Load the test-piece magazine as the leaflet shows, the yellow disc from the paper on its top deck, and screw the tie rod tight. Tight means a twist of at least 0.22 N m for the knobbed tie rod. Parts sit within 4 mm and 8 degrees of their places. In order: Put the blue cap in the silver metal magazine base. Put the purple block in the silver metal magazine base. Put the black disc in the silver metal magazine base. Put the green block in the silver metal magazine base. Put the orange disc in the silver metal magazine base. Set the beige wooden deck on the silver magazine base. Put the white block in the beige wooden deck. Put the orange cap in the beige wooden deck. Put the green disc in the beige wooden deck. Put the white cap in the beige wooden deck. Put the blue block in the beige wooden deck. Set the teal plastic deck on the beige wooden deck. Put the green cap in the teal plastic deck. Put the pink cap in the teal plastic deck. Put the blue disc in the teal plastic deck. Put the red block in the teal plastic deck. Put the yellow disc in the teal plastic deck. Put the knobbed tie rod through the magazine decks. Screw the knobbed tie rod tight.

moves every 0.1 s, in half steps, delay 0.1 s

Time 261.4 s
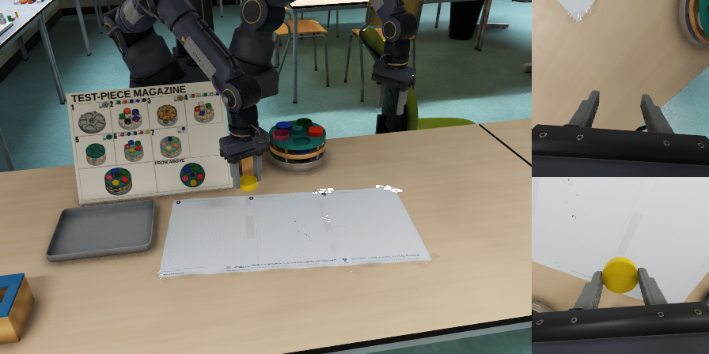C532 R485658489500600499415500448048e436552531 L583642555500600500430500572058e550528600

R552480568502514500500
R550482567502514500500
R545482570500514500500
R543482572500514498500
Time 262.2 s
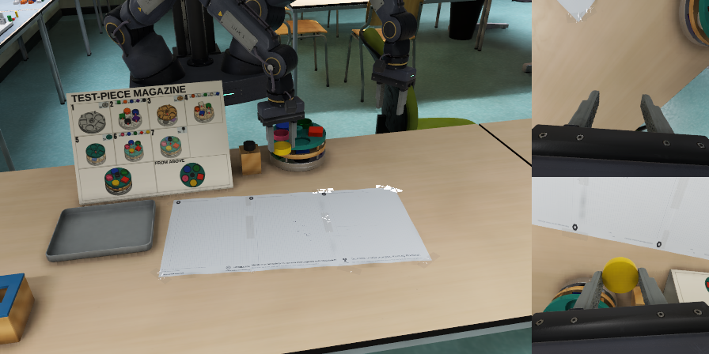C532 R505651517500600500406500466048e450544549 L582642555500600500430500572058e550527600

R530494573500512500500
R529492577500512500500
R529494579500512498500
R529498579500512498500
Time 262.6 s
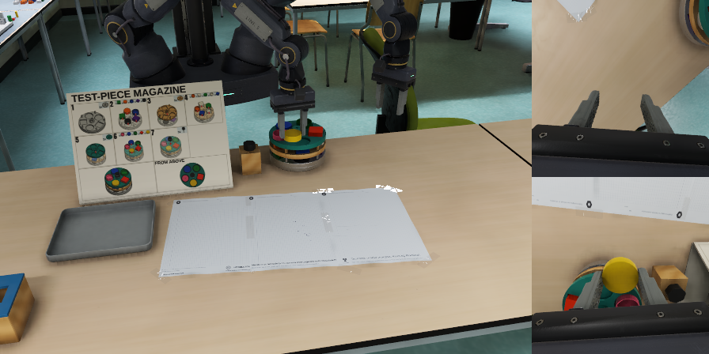C532 R513649535499600499403499475048e456542558 L583642555500600500430500572058e550527600

R522514562500510500500
R516528544500508500500
R510538522
R503536507
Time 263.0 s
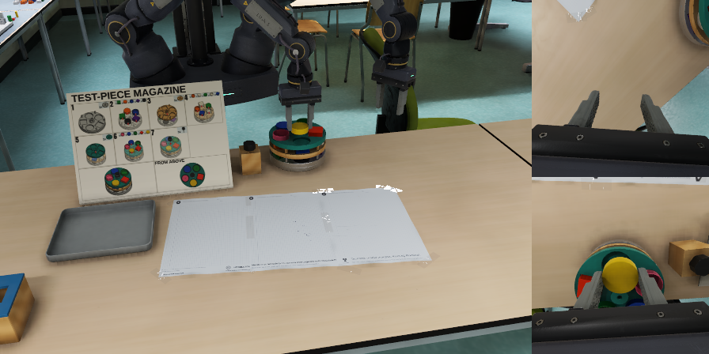C532 R518653549499600499401499483048e461543567 L583642555500600500430500572058e550528600

R498530500
R498516500
R498506502
hold
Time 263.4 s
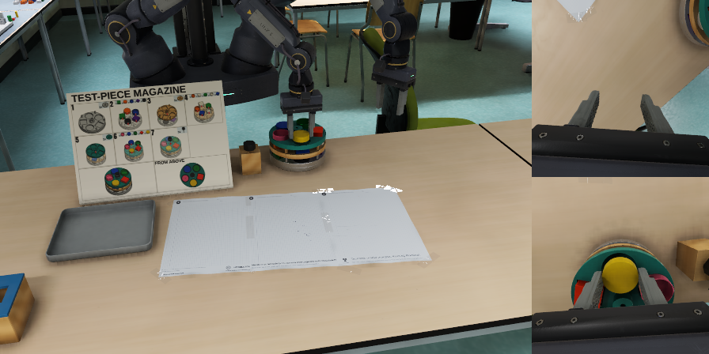C532 R519659549500600499401500484048e463547566 L583642555500600500430500572058e550527600

hold
hold
R498500498
R501500496
R500500498
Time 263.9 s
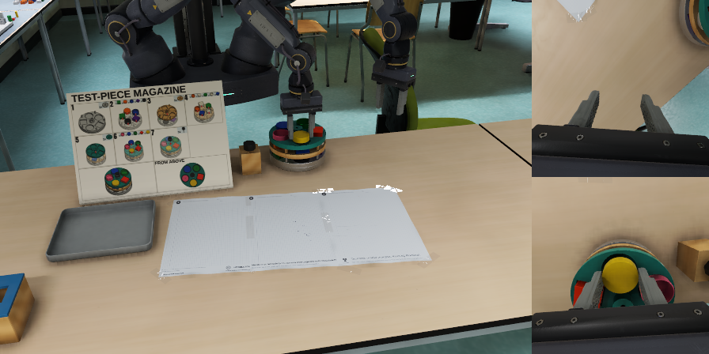C532 R519659549500600499401500484048e463547566 L583642555500600500430500572058e550527600

hold
hold
R498502502
R498504502
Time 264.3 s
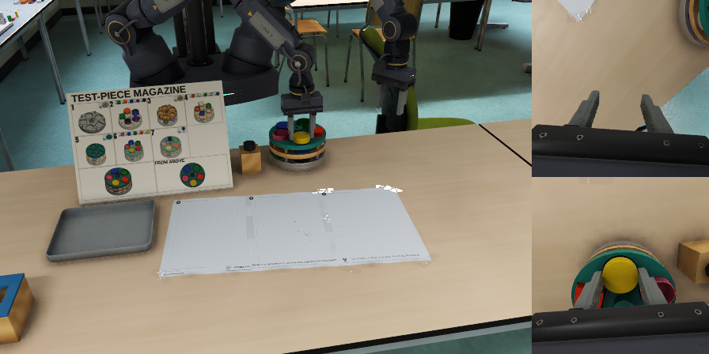C532 R519660549500600499401500484048e463548566 L583642555500600500430500572058e550527600

R498504502
R498504500
R498506500
R498504502
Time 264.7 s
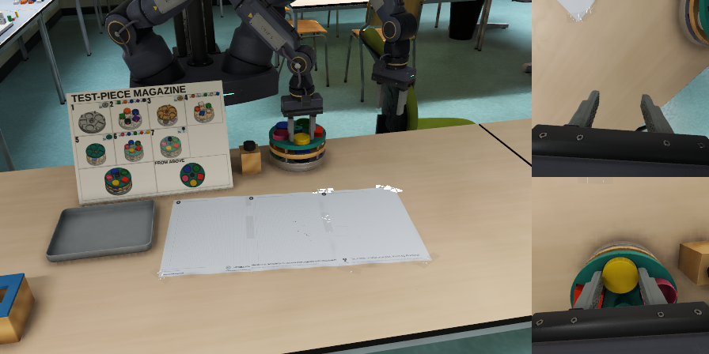C532 R519661549500600499401500484048e464548566 L583642555500600500430500572058e550527600

hold
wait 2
R498498502500500500514
R498500502500500500507
hold
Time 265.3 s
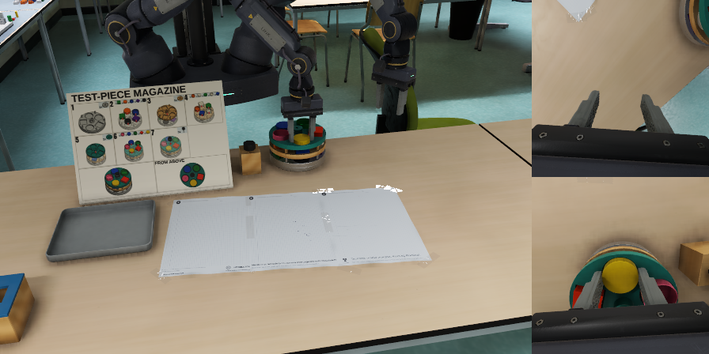C532 R519661549500600499401500484048e464549566 L583642555500600500430500572058e550527600

hold
hold
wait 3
R498490502
R498480502
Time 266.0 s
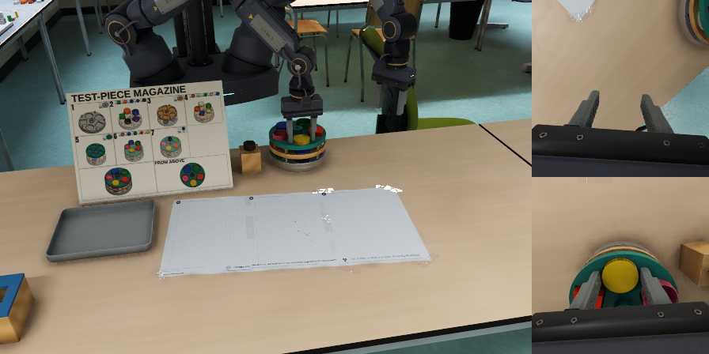C532 R519662549500600499401500484055e464549566 L583642555500600500430500572058e550527600

R498462500
R497448495
R489440475500498500500e473468482
R477442451500496500500
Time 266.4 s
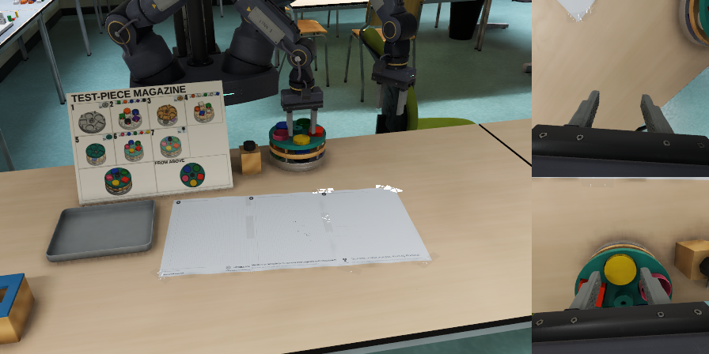C532 R519654548500600499401500484055e462545566 L583642555500600500430500572058e550527600

R466458426500496500500
R460480414500494500500
R456492407500494500500
R452494405500494500500
